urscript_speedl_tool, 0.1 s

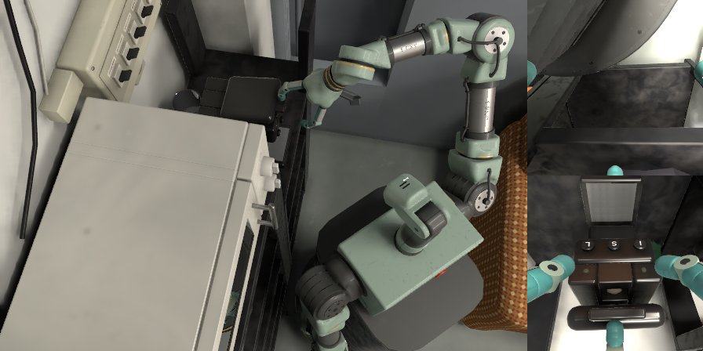R 13 1108 586, -50 86 7, -59 -29 -76, 79, tips 0 -48 147, 41 24 147, -41 24 147. L 28 2015 120, -8 99 9, 25 11 -96, 142, tips 0 82 147, 71 -41 147, -71 -41 147. Camera 2484, -7 94 34, 100 7 0

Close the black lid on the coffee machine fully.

speedl(in_tool([0.013, -0.011, 0.014, 0.01, 0.03, 0.00]), a=5) # right
rq_move(113) # right
set_thumb([0.000, 0.000, 0.000]) # right
set_index([0.000, 0.000, 0.000]) # right
set_middle([0.000, 0.000, 0.000]) # right
speedl(in_tool([0.000, 0.000, 0.000, 0.00, 0.00, 0.00]), a=5) # left
rq_move(0) # left
set_thumb([0.000, 0.000, 0.000]) # left
set_index([0.000, 0.000, 0.000]) # left
set_middle([0.000, 0.000, 0.000]) # left
